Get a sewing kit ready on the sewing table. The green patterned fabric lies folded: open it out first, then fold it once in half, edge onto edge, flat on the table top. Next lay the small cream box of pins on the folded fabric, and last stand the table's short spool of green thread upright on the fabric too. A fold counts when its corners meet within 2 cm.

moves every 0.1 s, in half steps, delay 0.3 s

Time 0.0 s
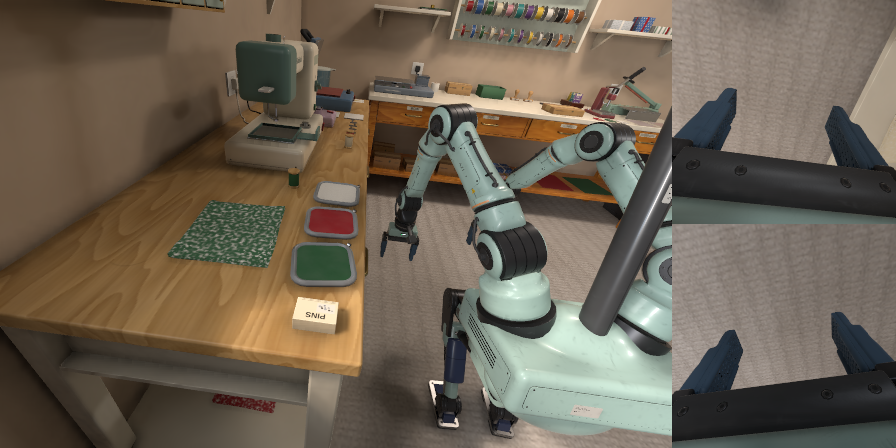C533 R653659480500600500401500511094e668544433 L570671467500600500401500511094e574543439

hold
R500496500 L500496500
R500488500e502490498 L500488500e500490498
R500476500e502478498 L500476500e501476496
R500462500e503464496 L500462500e501462496
R500448500e503452494 L500450500e499452494
R500438500e505444493 L500438500e500442490
R500434500e505440493 L500434500e500438488
R500438500e503444494 L500438500e501440492
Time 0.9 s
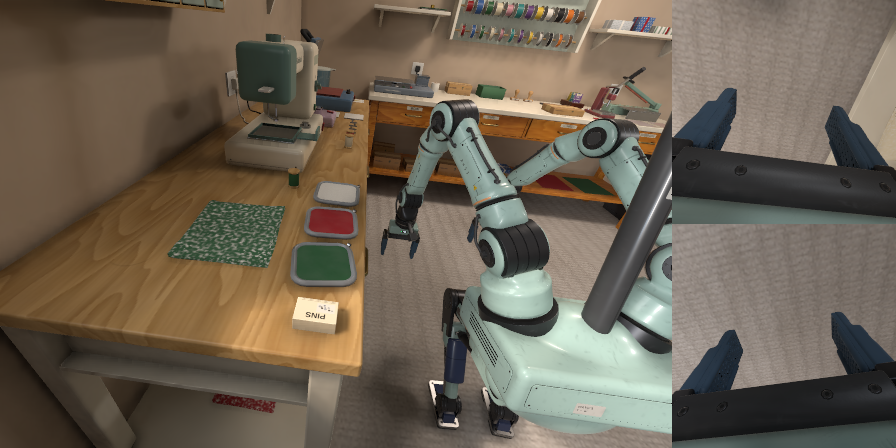C533 R653655480500600500401500511094e668539433 L570666467500600500401500511094e574537438

R500444500e501446496 L500444502e501446496
R500448500e500450498 L500448502e500448498
R500452502e500452500 L500450502e500450500
R500450502e500450500 L502450500e500450500
R500450502e500448500 L502450500e500448500
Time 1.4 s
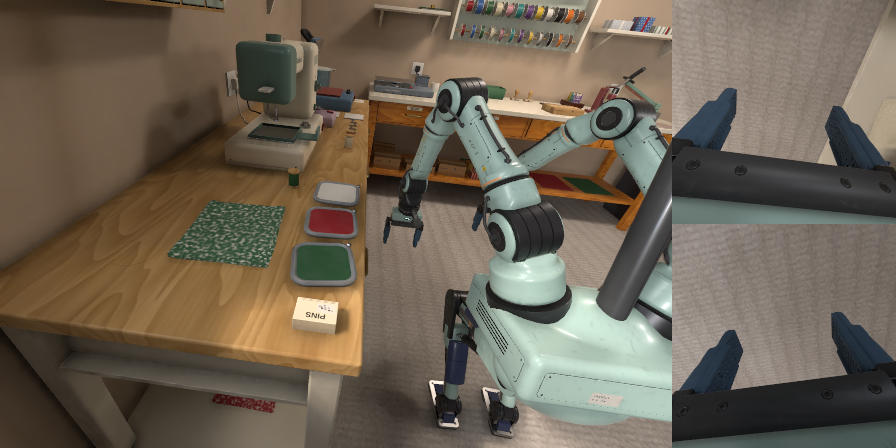C533 R653643480500600500401500511094e669529431 L570654467500600500401500511094e574527437

R500446500e500446500 L500448500e500448500
R500450500e502448500 L500450500e500450502
R500450500e502450502 L500450500e500450502
R500450502e502448502 L500448500e500448500
R500448502e500448502 L500448502e500448502
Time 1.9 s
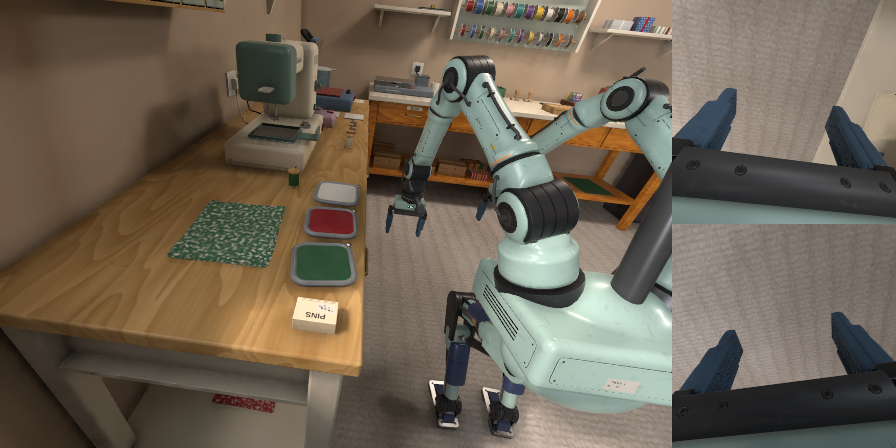C533 R653630480500600500401500511094e669516431 L570642468500600500401500511094e574514437

R500448500e500446502 L500448500e500448502
R500448500e502446502 L500450500e500448502
R500448500e502446502 L500448500e500446502
R500450500e503446505 L500448500e499448504
R500456498e501448508 L500454500e501450508
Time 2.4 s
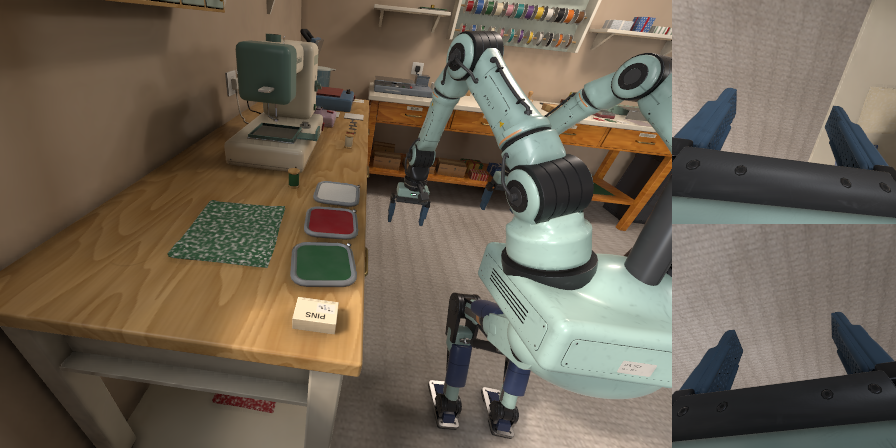C533 R653619480500600500401500511094e669505432 L570631468500600500401500511094e574503437

R500468498e500458510 L500466498e500460512
R500482498 L498482498e500476510
hold
hold
hold
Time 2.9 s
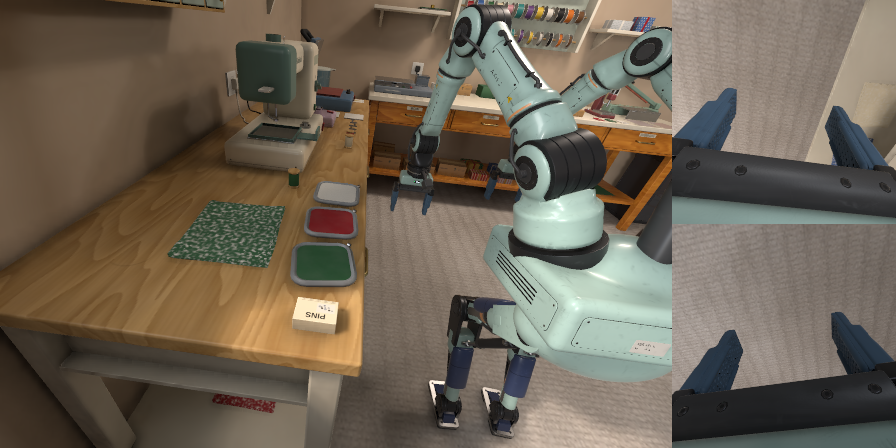C533 R653610480500600500401500511094e669495433 L570621468500600500401500511094e574493439

hold
hold
L500494500
R500498500 L500472500
L500442498
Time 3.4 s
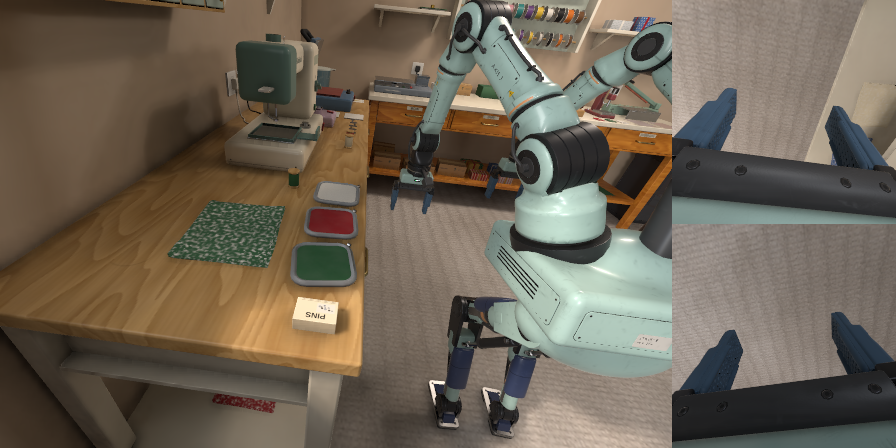C533 R653610480500600500401500511094e669495433 L570621467500600500401500511094e574493439

L499410496
L495390491
L492376487
L491370482
L487368478
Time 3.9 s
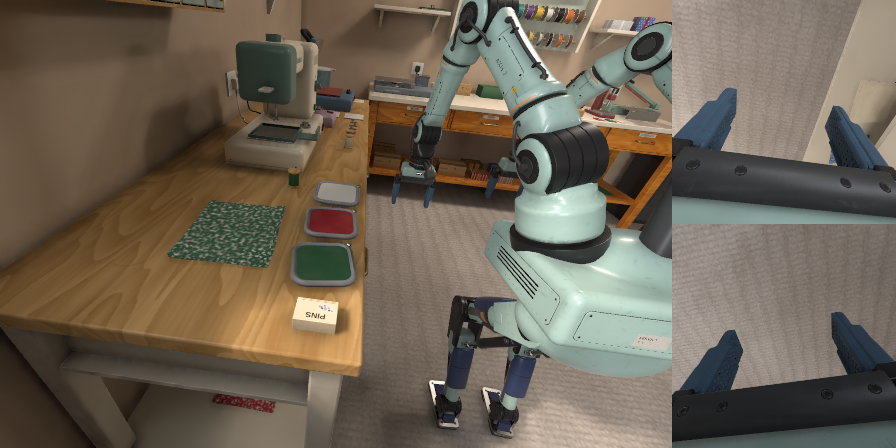C533 R653609480500600500401500511094e669494433 L570613467500600500401500511094e574487434

L482372473
L470380459
L454392444498500500496
L438414428
L426434416498500500494
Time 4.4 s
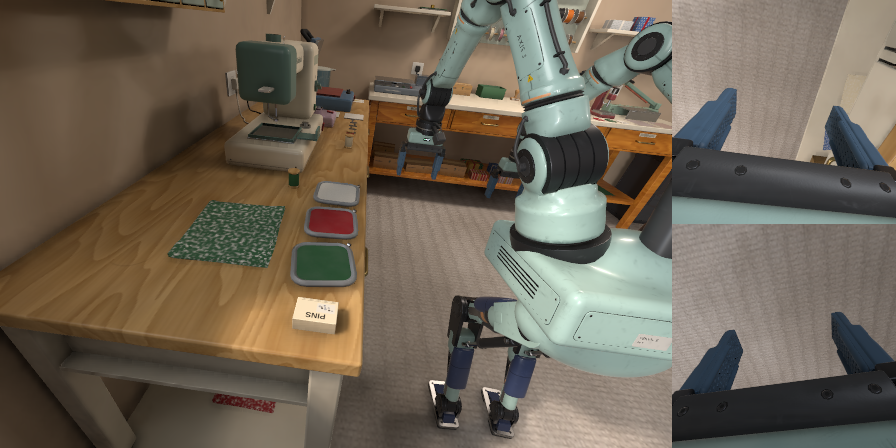C533 R653609480500600500401500511094e669494433 L567583463500600500401500511094e572469409

L417458408
L411474405500500500497
L410488401
L410492401
L410494401
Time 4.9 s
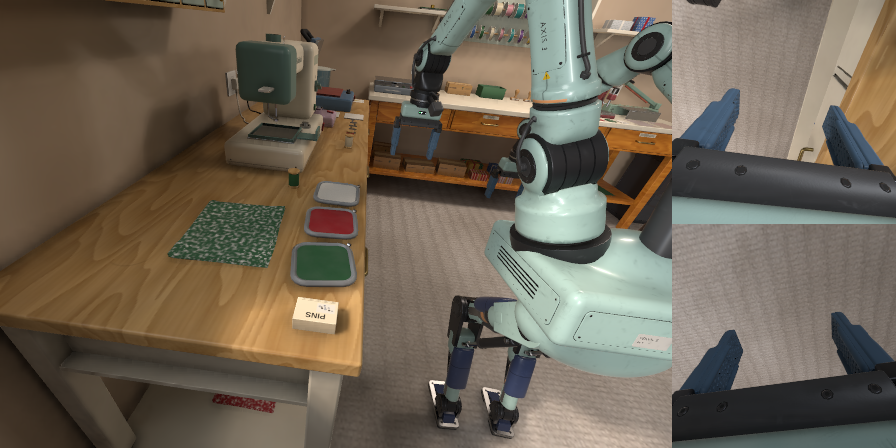C533 R653609480500600500401500511094e670494433 L555568449500600500401500511088e569464390

L408492401500500500495
L408492403
L408494401
L408494401498500502500
L408494401498500502496e489506478
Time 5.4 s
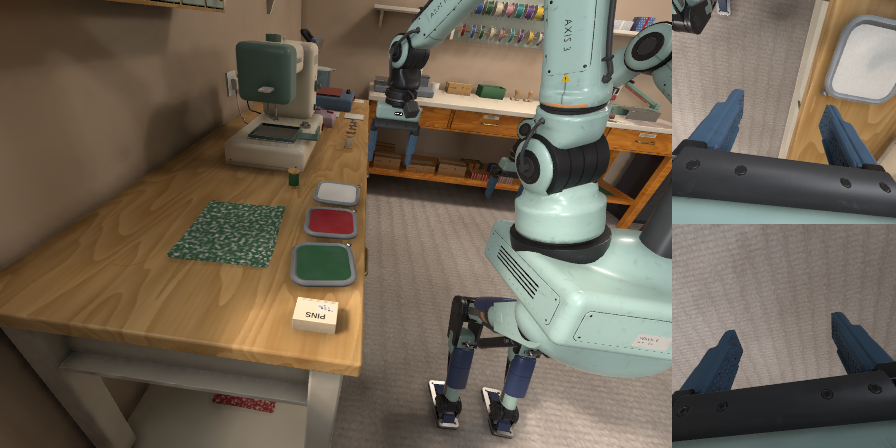C533 R653609480500600500401500511094e670494433 L535566427501600500401500511080e569463376

L408494401
L410494401500500502497
L408494401
L410492401
L408492403
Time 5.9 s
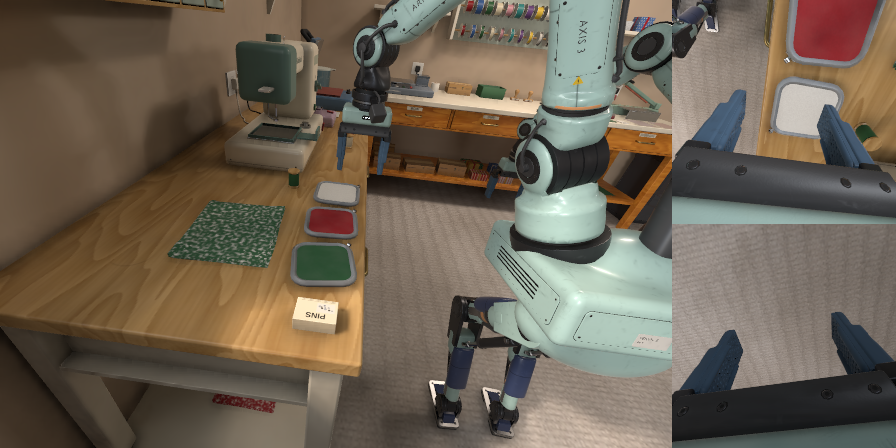C533 R653609480500600500401500511094e670494433 L516564406500600500401500511076e567464371

L408492401500500500495
L406494401
L408494399
L408496399
L416496404
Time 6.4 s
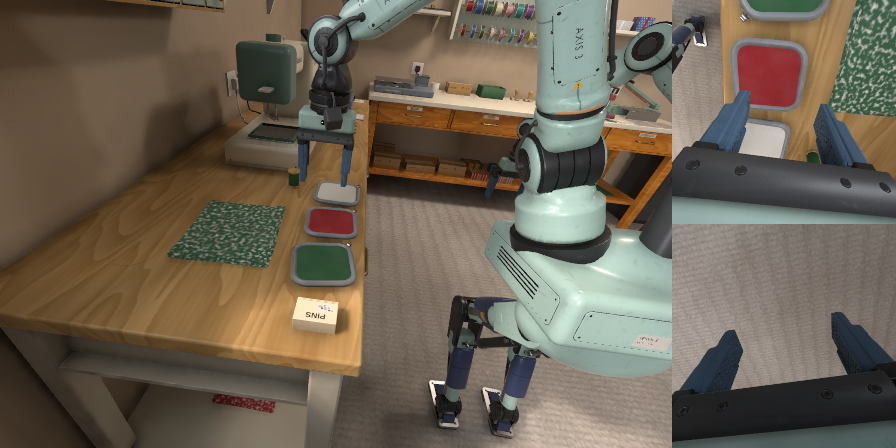C533 R653609480500600500401500511094e670494433 L494562383500600501401500511068e557470363

L440498432
L469500465498498502497
hold
hold
L502500502500500500500
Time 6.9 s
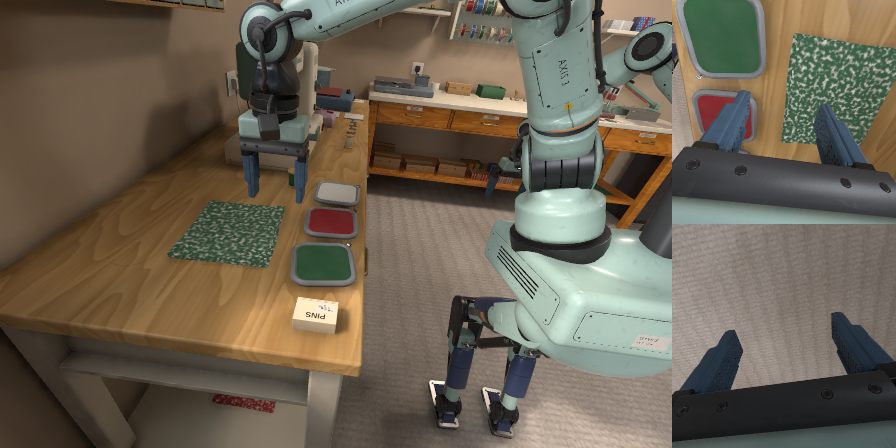C533 R653609480500600500401500511094e670494433 L477562364500600501401500511068e547480352

L500500500
hold
hold
hold
L492536513500496500480
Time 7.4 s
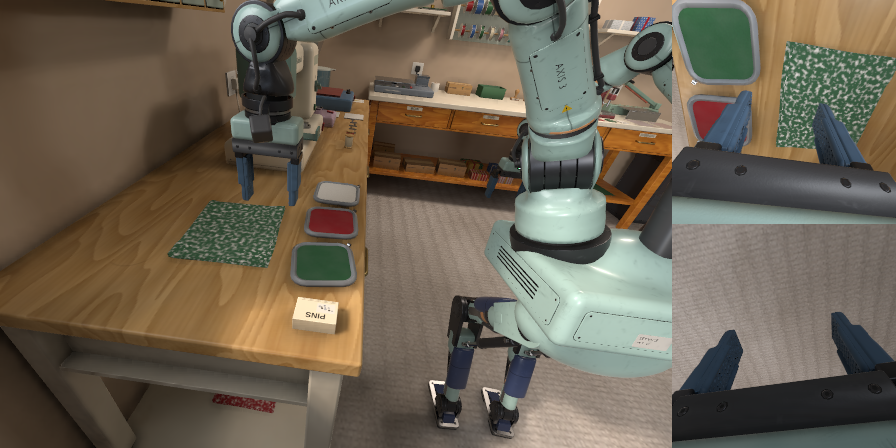C533 R653609480500600500401500511094e670494433 L477562364500600500401500510065e547480353

L486572526500494500460
L482602536500490500500
L483604534500490502500
L488582524500492502500
L492558513
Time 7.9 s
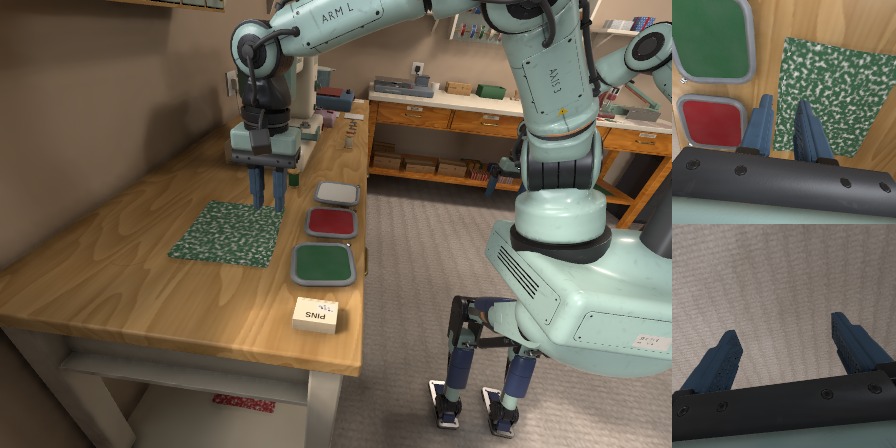C533 R653609480500600500401500511094e670494433 L475569366500600500400500508025e545483353

L497540506
L500532502
L500522500
hold
hold
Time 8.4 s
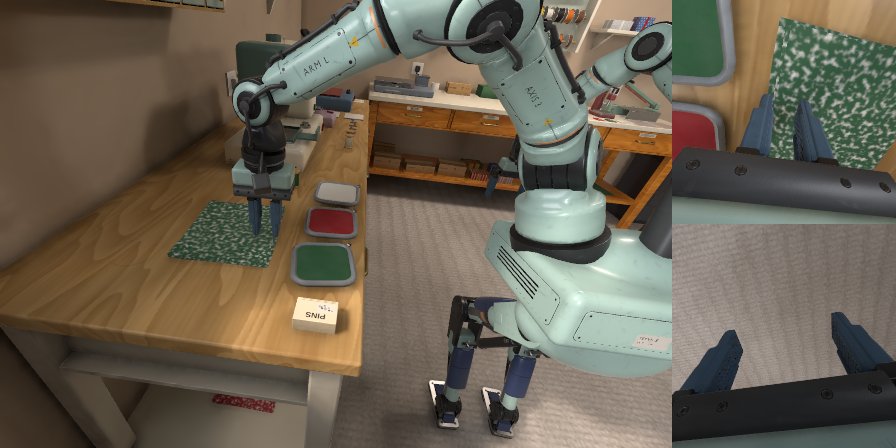C533 R653609480500600500401500511094e670494433 L473584370500600500400500504025e538490353

L500500500
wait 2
L502502500
L504504501
L504506501
L502506500
L500506500
L500506500
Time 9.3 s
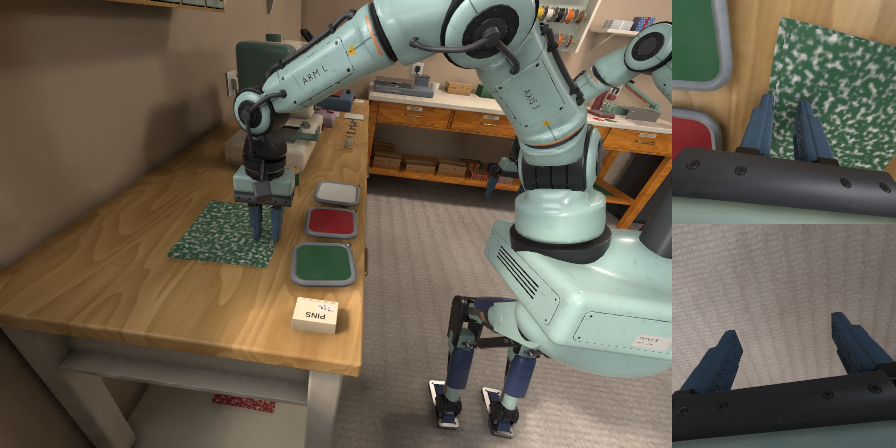C533 R653609480500600500401500511094e670494433 L473586370499600500400499504025e537492352

L500506500
L500506500
hold
hold
L502504488
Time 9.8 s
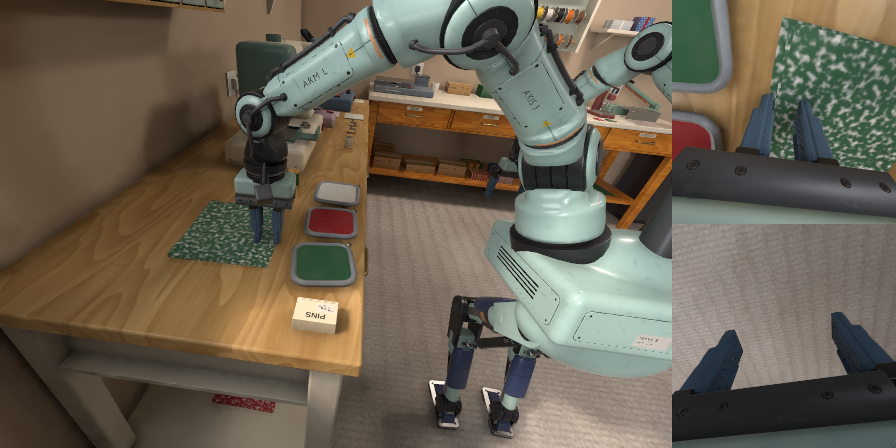C533 R653609480500600500401500511094e670494433 L474587370499600500400499504025e537492352

L503504464500502500500
L505504442
L507506428500504500500
L509506427
L510504425500504498500
L510504423
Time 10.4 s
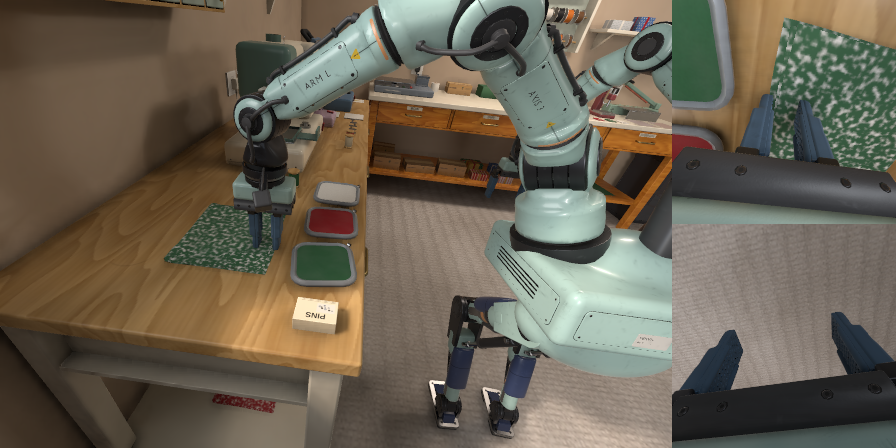C533 R653609480500600500401500511094e670494433 L474587363499600500400499505025e538492348

L510506423500504498500
L508506424
L510504425498504500500
L508504436
L506504460
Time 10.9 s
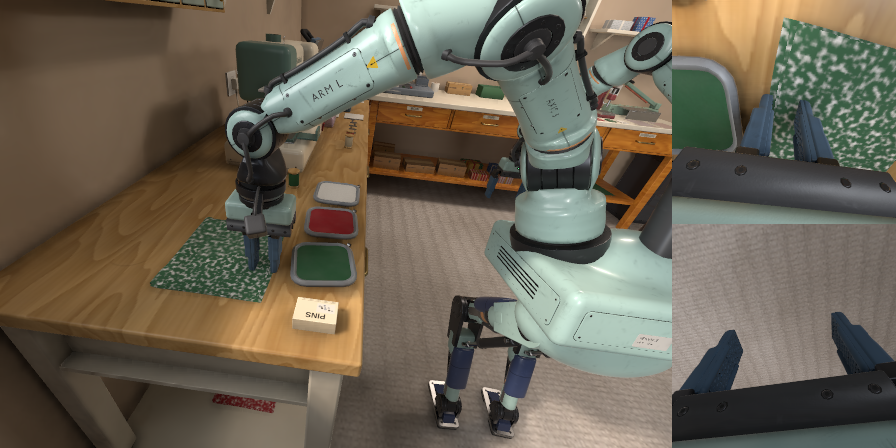C533 R653609480500600500401500511094e670494433 L476587349499600501400499508025e541493342

hold
R500500500
hold
hold
hold
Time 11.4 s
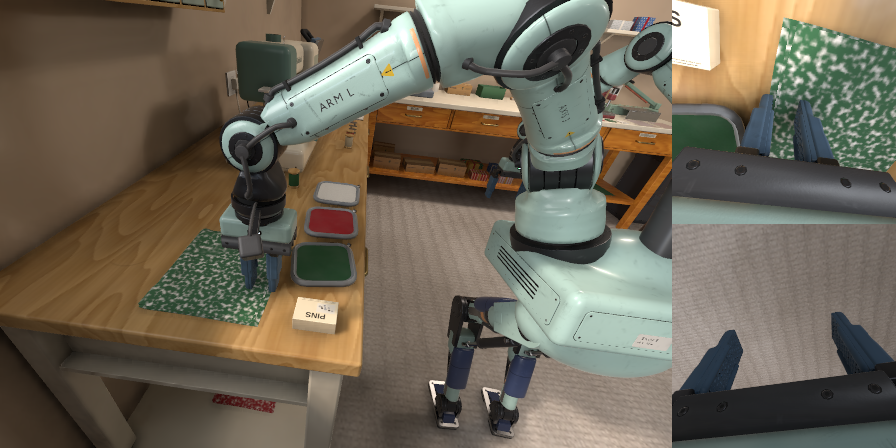C533 R653609480500600500401500511094e670494433 L477587340499600500400499509025e544494336

L500504498500500498500
L500504498500500498494
L496504497
L496504499500500498490
L494502499
L494504501500500500496
L492504501
L492504501500500500497
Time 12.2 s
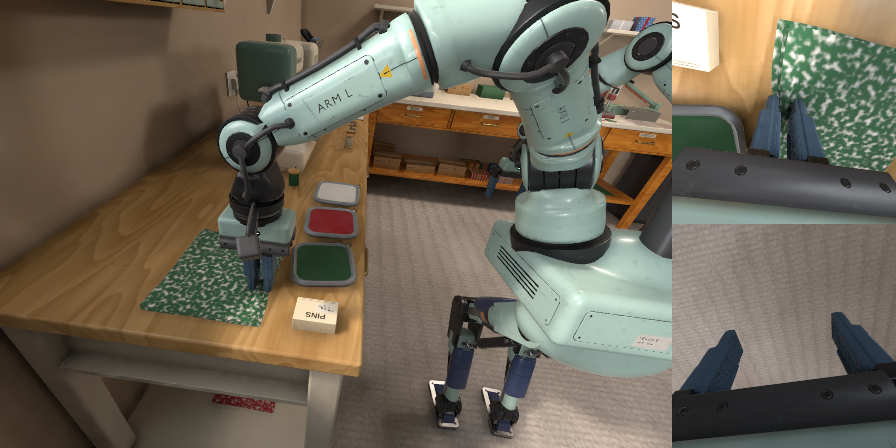C533 R653609480500600500401500511094e670494433 L476587340500600500400500509014e543495336

L492502501
L492504501
L492504501
L492504501
L494504501500500500495
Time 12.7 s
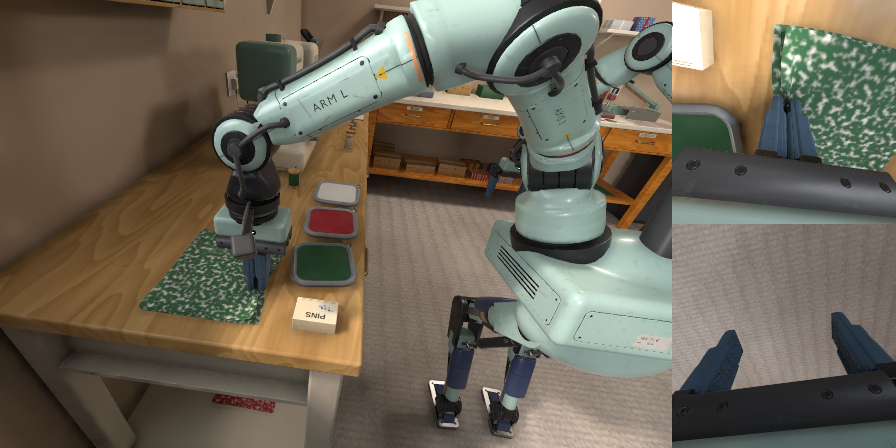C533 R653609480500600500401500511094e670494433 L475587340500600500400500509005e542496337

hold
L500502500
hold
hold
L494482501499500508500
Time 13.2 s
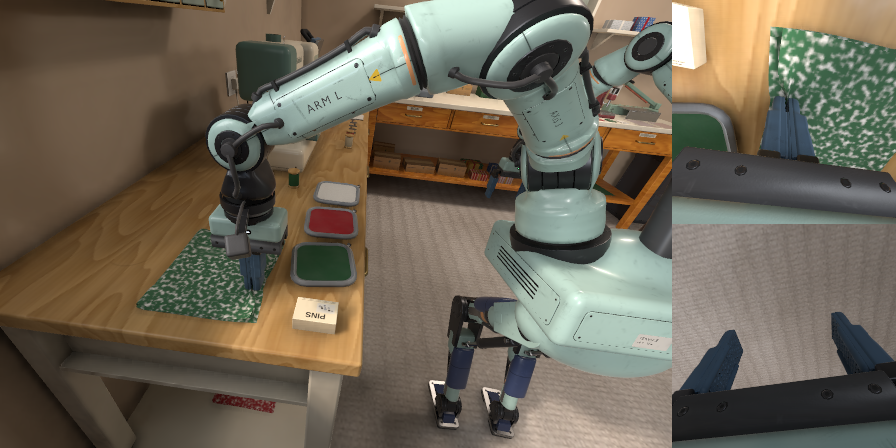C533 R653609480500600500401500511094e670494433 L474587340500600500400500509002e541497337

L488466502498500514500
L488464502498500514500
L494478501499500508500
hold
hold
hold
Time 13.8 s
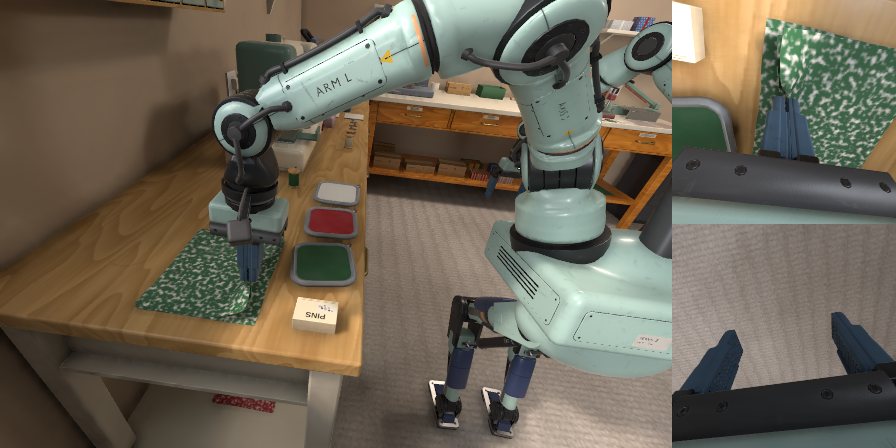C533 R653609480500600500401500511094e670494433 L472582340494600499401494509002e544493337

L475462502498500514500
L447426504496500528500
L416400509494500540500
L399406513494500542500
L384426515494500542500
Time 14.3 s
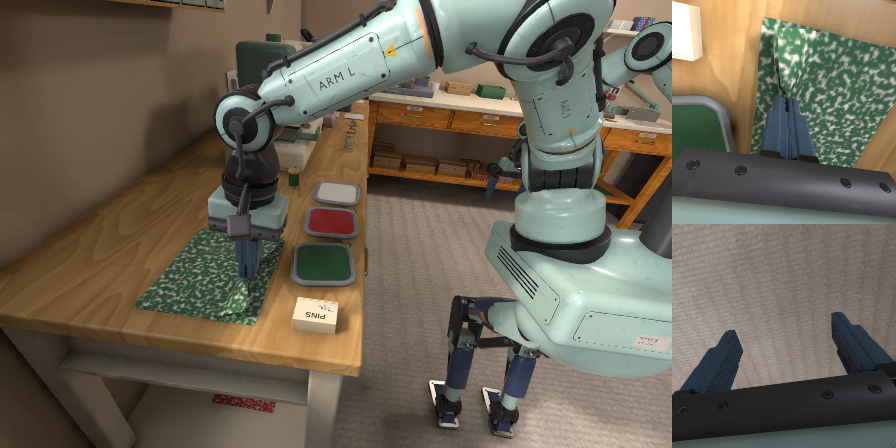C533 R653609480500600500401500511094e670494433 L470579340490599499401490509002e544492338

L374442515494502542500
L366464516494502540500
L362480515494500540500
L362502517494500540500
L364522516494500542500
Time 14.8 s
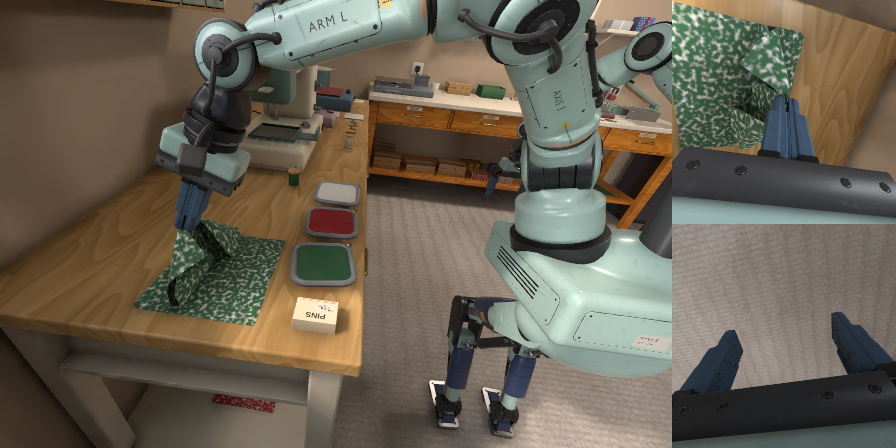C533 R653609480500600500401500511094e670494433 L447562343461592494408462511002e544489343

L372542515494500542500
L380558514494500542500
L395578512494500540500
L411590513493500535500
L436592508494500525500
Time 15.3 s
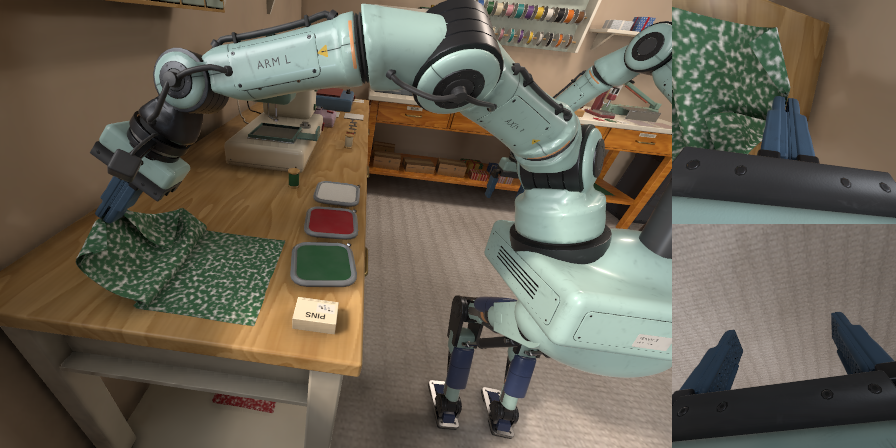C533 R653609480500600500401500511094e670494433 L416566347435575491425436513002e528508349

L458578508
L479552503
hold
hold
hold
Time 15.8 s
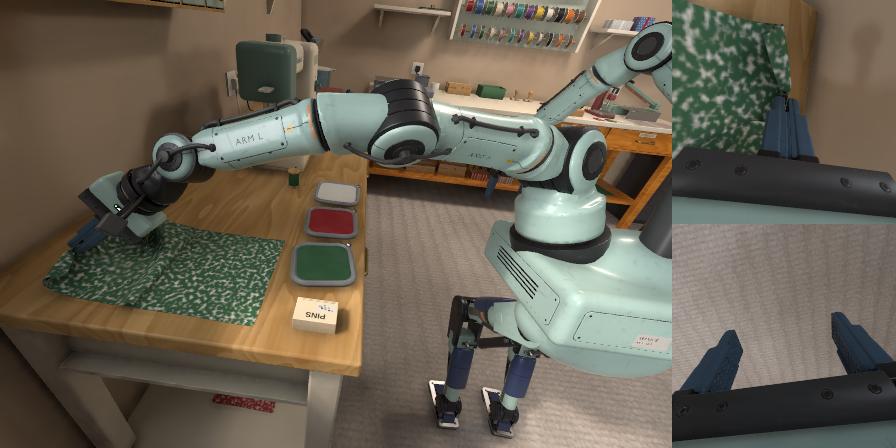C533 R653609480500600500401500511094e670494433 L403582349423563489436425516002e521527356

hold
hold
hold
L500500500500500500526
hold
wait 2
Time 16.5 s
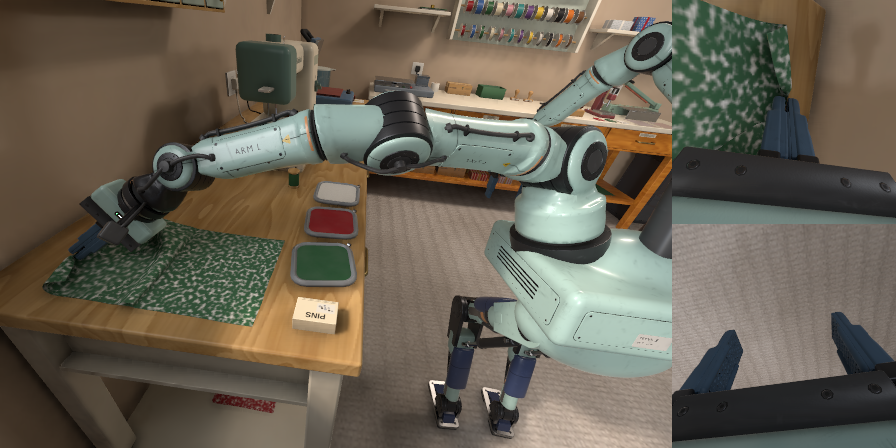C533 R653609480500600500401500511094e670494433 L403583349423563488436425516011e521528356

L500504498
L498490500
L494472499
L492448501500500502500
L492432501501502506500
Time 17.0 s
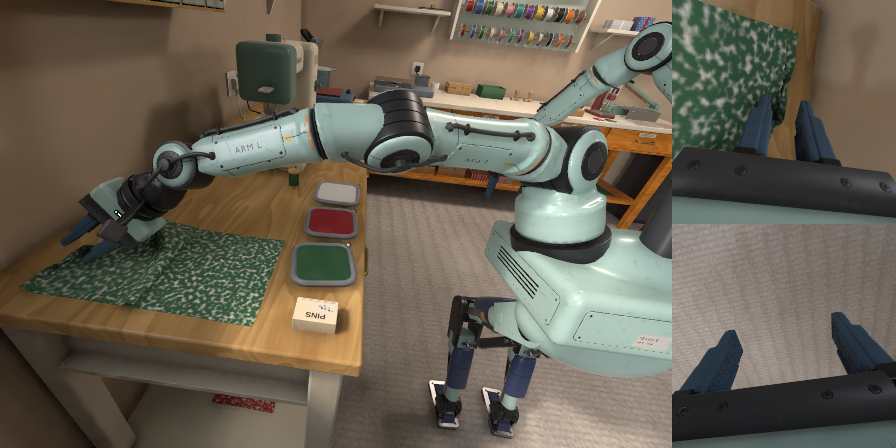C533 R653609480500600500401500511094e670494433 L403582349423562488437424516028e521528356

L492424501500502510500
L492426501500502510500
L492446501499500508500
hold
L498492500500500502500
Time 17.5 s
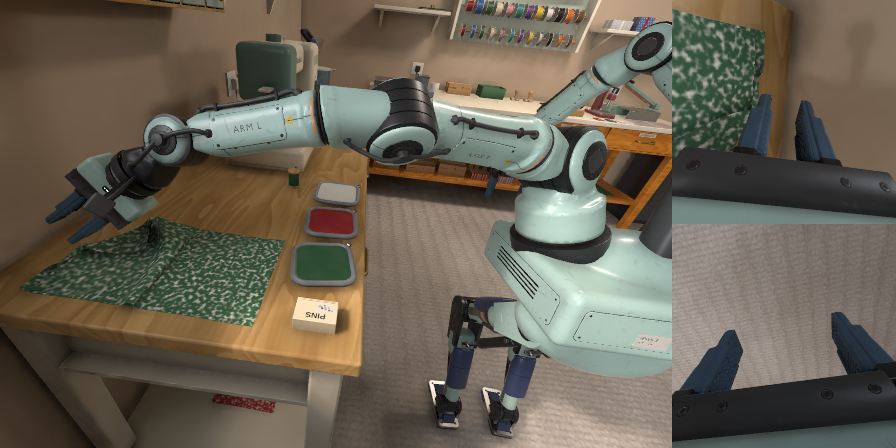C533 R653609480500600500401500511094e670494433 L401571349421560489439422516028e521524356

hold
hold
L519502493507488495500
L537506483514476488503
L552506476521466485500
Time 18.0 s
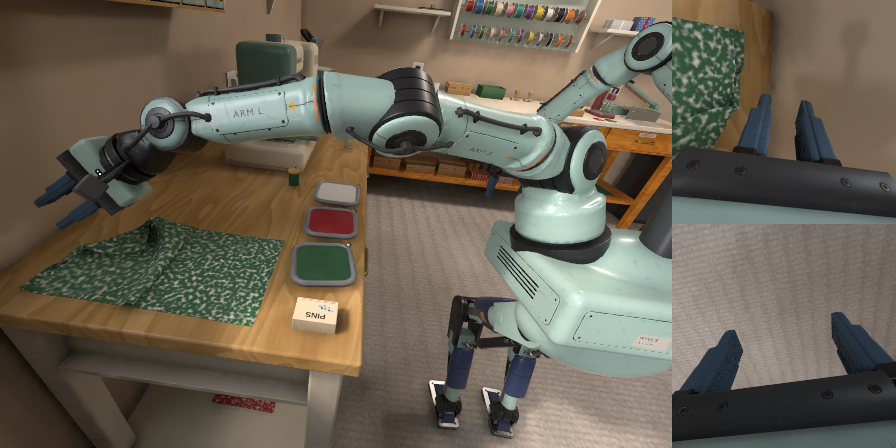C533 R653609480500600500401500511094e670494433 L400565349419558489441421516028e522521356

L557506472521462483503e520452491
L559508475521462483500
L559508475521462483500
L558508477521462483500
L556506476523462483503
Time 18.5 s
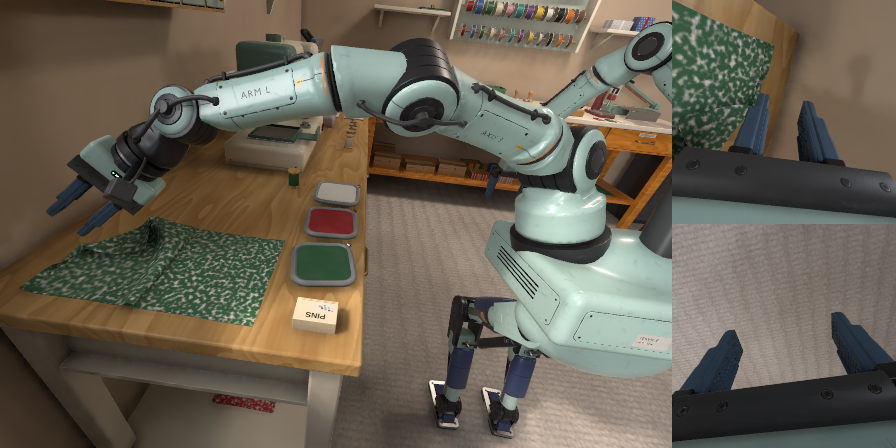C533 R653609480500600500401500511094e670494433 L409566345427566481434425496032e525513355

L556506476523464483500
L558508477523464483500
L558508477521464483500
L558506479521462481503
L558506479521462481500
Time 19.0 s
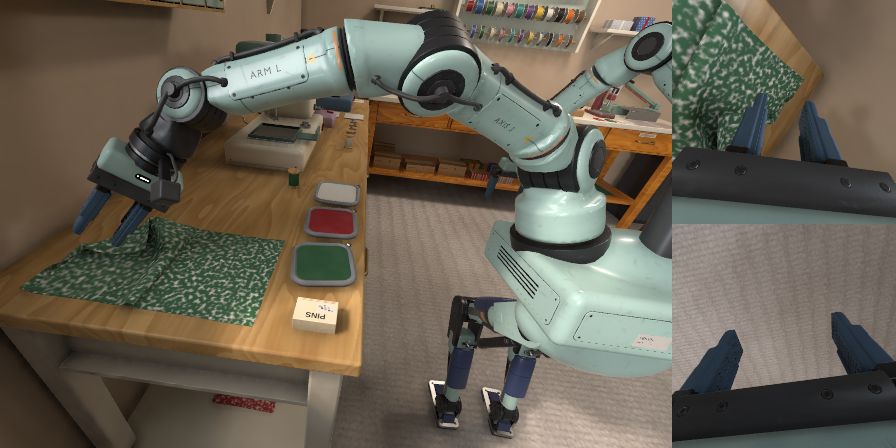C533 R653609480500600500401500511094e670494433 L421568340442577475431437465035e528506353

L558506481523462483500
L558506481523464483500
L558506481523464483503
L558506481521464483500
L558506481521462483500
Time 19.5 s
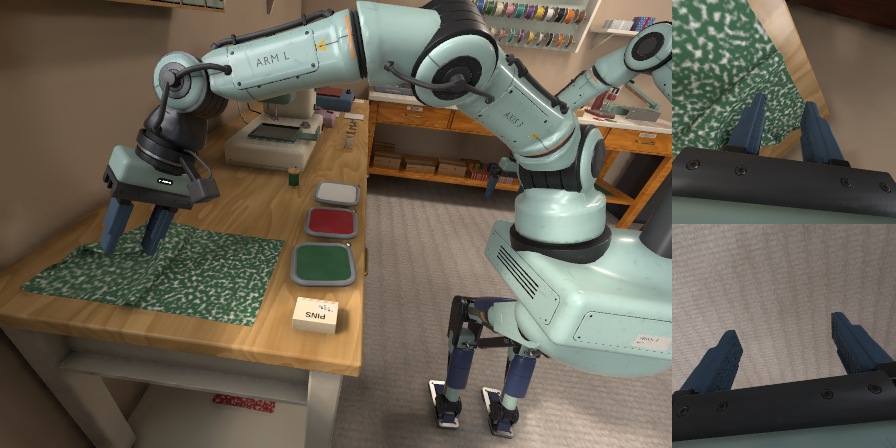C533 R653609480500600500401500511094e670494433 L433569335460588474438453438038e530503351

L558506481521462483500
L558504481523462483503
L558506481523464483500
L557506482523464483500
L557506482521464483500
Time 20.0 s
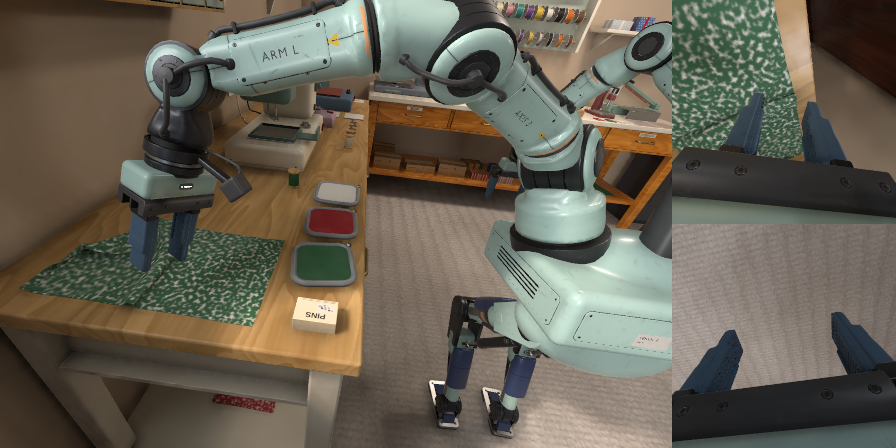C533 R653609480500600500401500511094e670494433 L446570331477595480453471416044e533501348

L557504482521464483503
L557502482521464483500
L553502484521464483500
L538502490516474488500
hold
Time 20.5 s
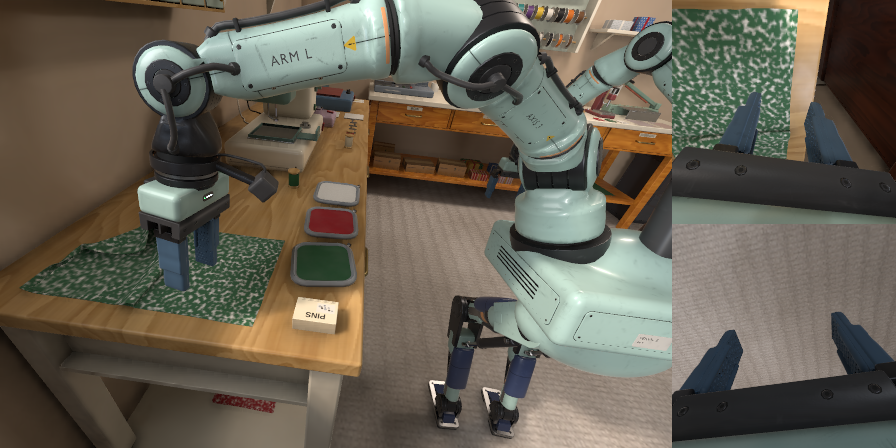C533 R653609480500600500401500511094e670494433 L458571327493599492476490403047e535501343

hold
hold
hold
L504536501498502500477
L508568503498504500500e494510497
L508578503
